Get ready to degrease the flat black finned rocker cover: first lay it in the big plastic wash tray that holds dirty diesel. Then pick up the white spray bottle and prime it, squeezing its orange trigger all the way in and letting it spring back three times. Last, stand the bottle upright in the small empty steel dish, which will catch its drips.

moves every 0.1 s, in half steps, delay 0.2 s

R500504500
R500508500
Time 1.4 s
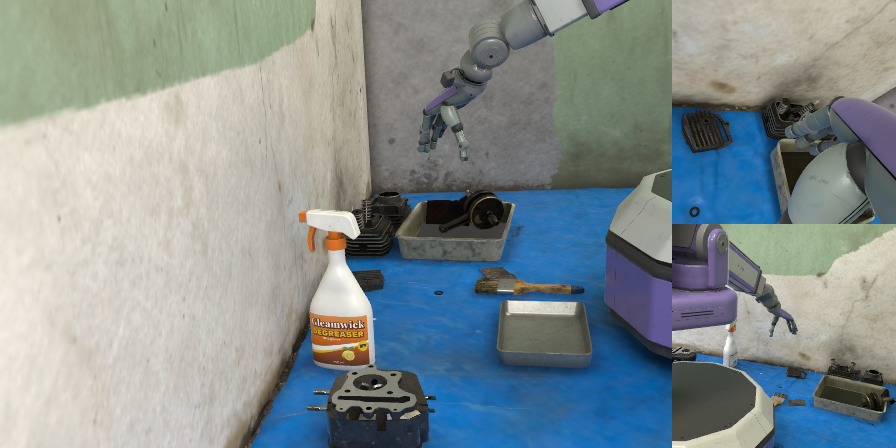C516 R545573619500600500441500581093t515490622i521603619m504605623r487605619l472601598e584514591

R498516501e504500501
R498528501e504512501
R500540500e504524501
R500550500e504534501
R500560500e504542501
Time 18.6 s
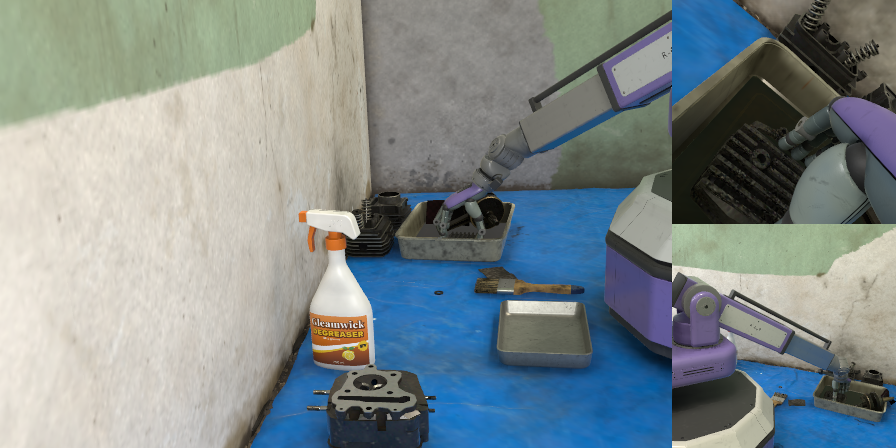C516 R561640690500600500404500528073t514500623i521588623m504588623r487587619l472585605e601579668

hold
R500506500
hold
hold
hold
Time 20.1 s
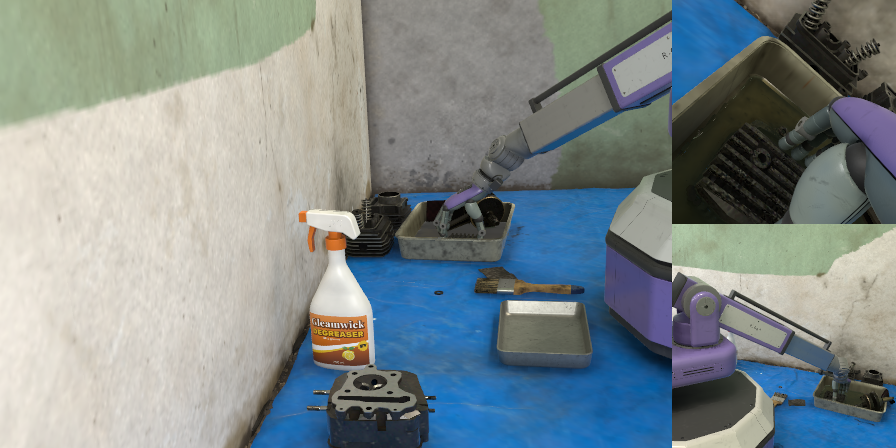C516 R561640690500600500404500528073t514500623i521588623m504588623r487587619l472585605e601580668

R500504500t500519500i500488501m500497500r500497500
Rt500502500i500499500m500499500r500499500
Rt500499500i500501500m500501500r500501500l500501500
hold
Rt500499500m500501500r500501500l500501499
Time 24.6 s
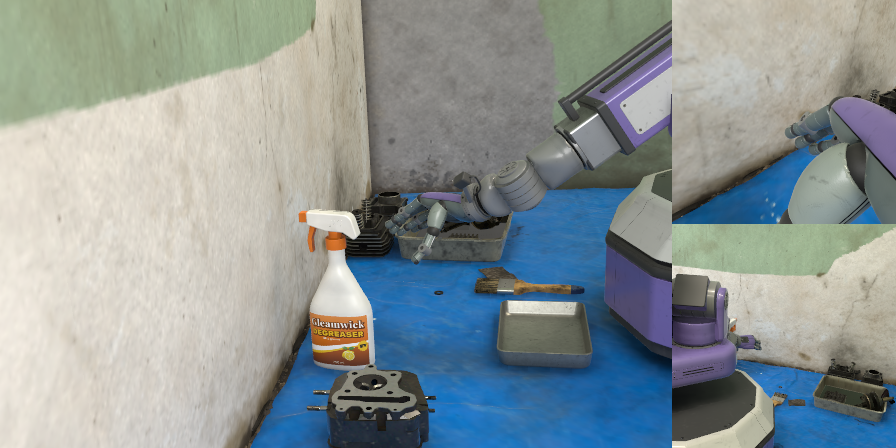C516 R521603569427569496474478594093t515490622i522603619m504605623r487605619l472601599e587567545

R474516391474546521500
R471516419480544518500
R472516447485538512500
R476516473490528509500
R482514488495516503500
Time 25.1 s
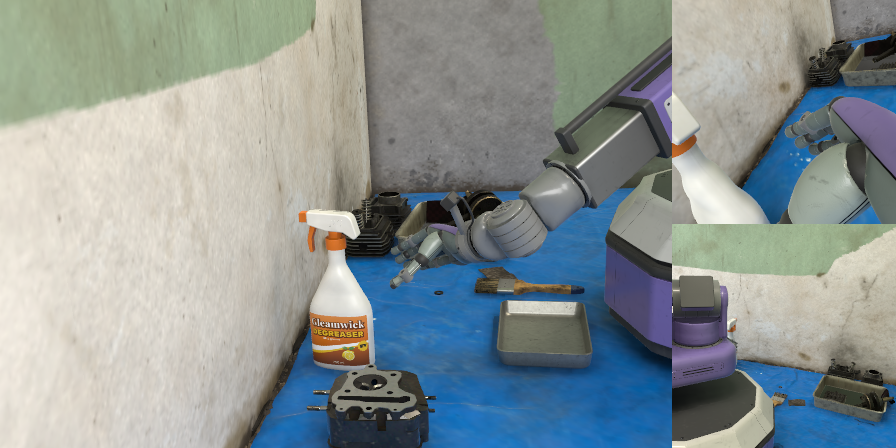C516 R516605543417554516516496599093t515490622i522604619m504605623r487605619l472601599e573573515

R489510497498508501500
hold
hold
hold
hold
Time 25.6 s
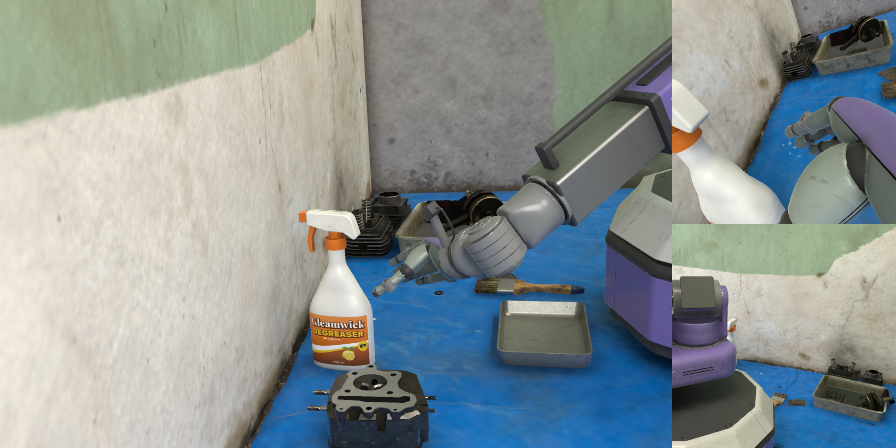C516 R513607541418553523527500596093t515490622i522604619m504605623r487605619l472601599e568574511

R487510505
R473518509
R455532512
R442540515t500502500i500498500m500499499r500498500l500499501
R440542516i500499500m500500499r500496500l500498501
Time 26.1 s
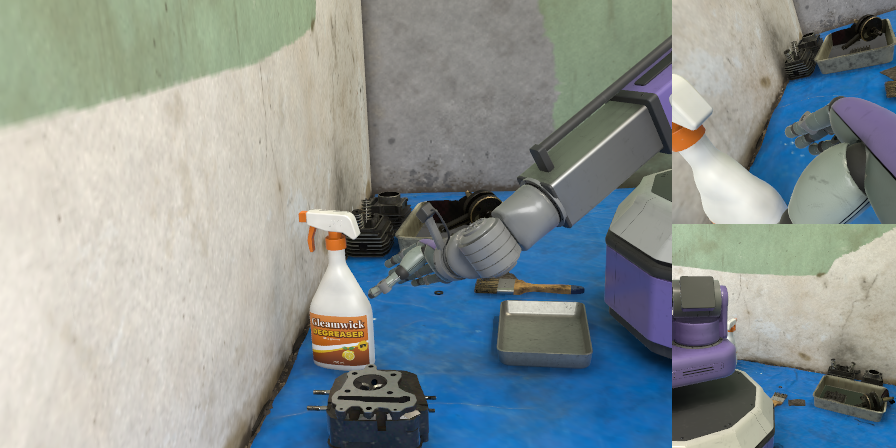C516 R509609542418553523527500596093t515490622i522604619m504605623r487605619l472601599e563577512

R448538514t500510502i500496501m500498500r500495500l500497502
R455532512t500502500i499500500r500499500l500499500
R462528512t500503500i500498501m500495500r500497500l500499501
R473522509t500501499m500495500l500498501
R485516506i500498501r500497500
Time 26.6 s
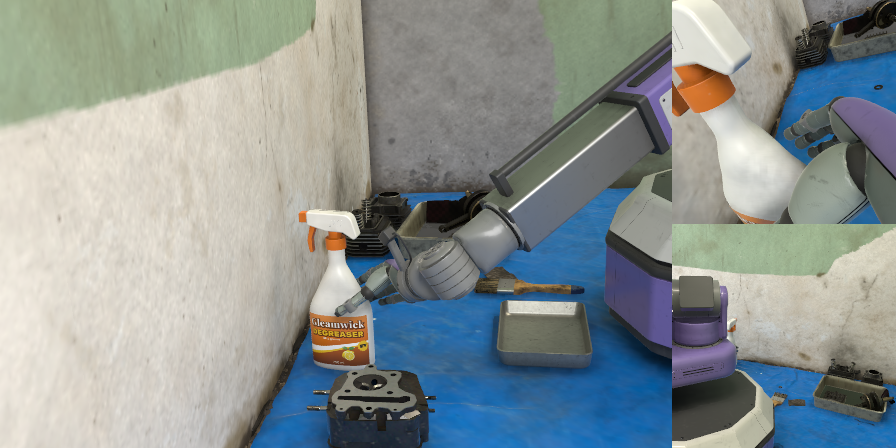C516 R495618546418553523527499596091t515496623i521601620m504603623r487601619l472599600e550585514

Ri500498501m500498500
R498506501t500503500i499500500
Rt500511501i500496501m500496500r500496500l500497502
Rt500501500i500499500m500498500r500499500l500501500
Rt500502500i500496501m500496500r500496500l500499501
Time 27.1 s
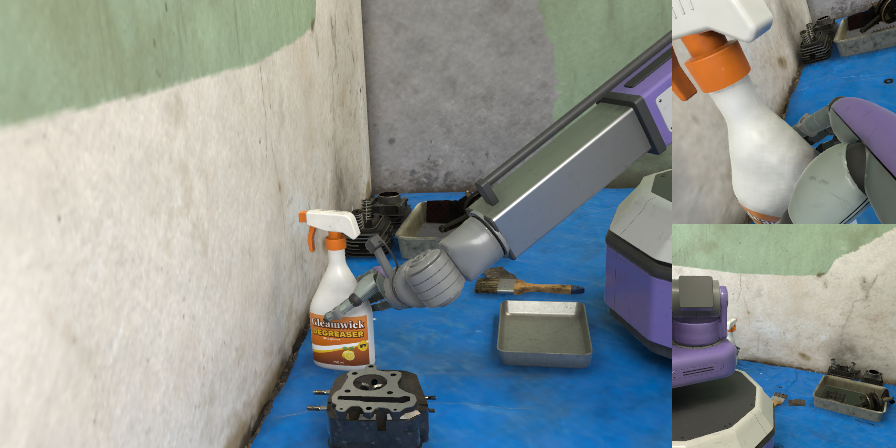C516 R492620547418553523527500596084t515499622i521599620m504598623r488598619l472597601e548587515

Rt500502499i500495501m500494500r500494500l500497501
Rt500508500i500493502m500491500r500490500l500493503
Rt500510500i500492501m500489500r500489500l500492503
Rt500509500i500491501m500489500r500489500l501493502
Rt500506500i500490500m500489500r500489500l501493502
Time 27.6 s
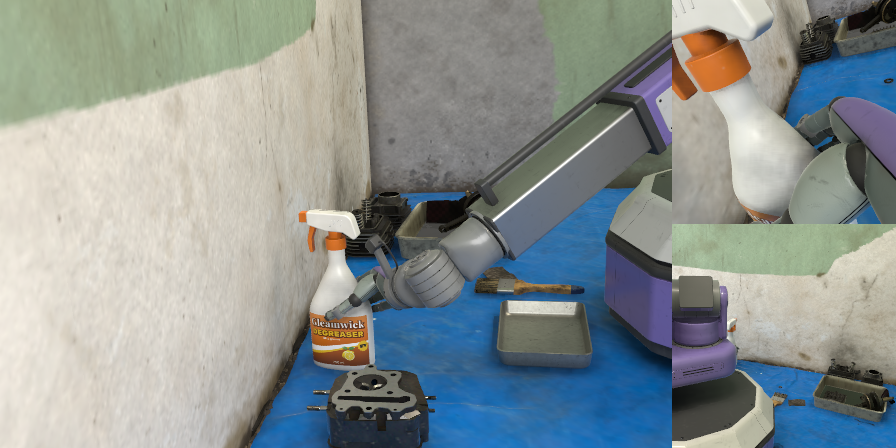C516 R492620547418553523527500596067t515507622i521591622m504588623r488588619l472591604e548587515

Rt500505500i500490500m500501500r500501500l500493502
Rt500501500i500489500l500494502
Rt500506499i500495500m500495499r500498500l500494501
Rt501522495i500486499m500488498r500496500
Rt503537488i499479497m500485497r500494499
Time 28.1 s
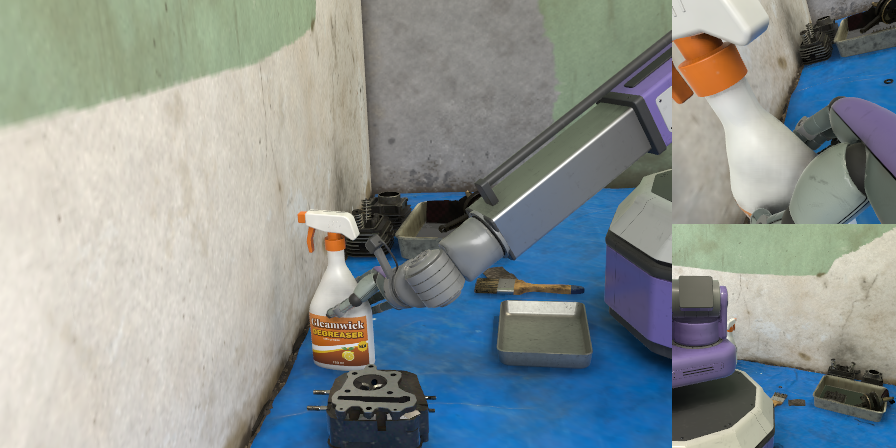C516 R492620547418553523527499596053t516514622i521580623m504584623r488584620l472580607e548587515

Rt503536488i499478497r500494499
Rt503538486i499474495m501483496l500495501
hold
Rt502537486r501494500
Rt501538486m500483497l501497500
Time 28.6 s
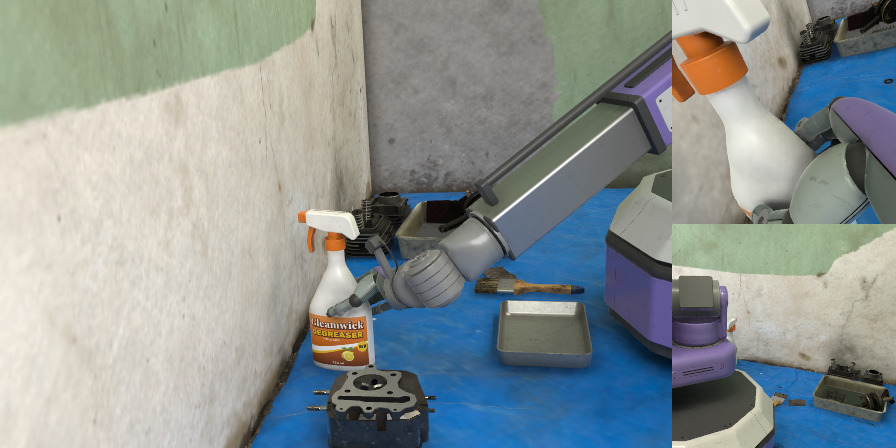C516 R492620547418553523527499596048t517516622i521579623m504580623r487580619l472576607e548587515

hold
hold
R500498500498498501500
R500490500498494501500t500537487i499476496m501485497r500495499
R501482504500486500500
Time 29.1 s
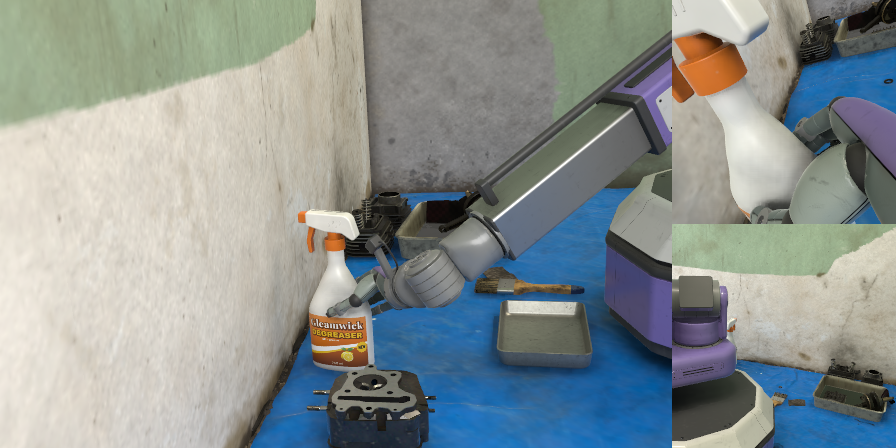C516 R492620547418553523527500596048t517515622i521578623m503579623r488579620l472575607e548586515

R503476505500476500500t502535488i500479496m502486496
R503482505500466500500t502533490i500481497m502487497r501496500
R503490503500462500500t502531490i500482497
R501496504500460500500t501530491m501488497
R502498506501458502500t502529491i500483497
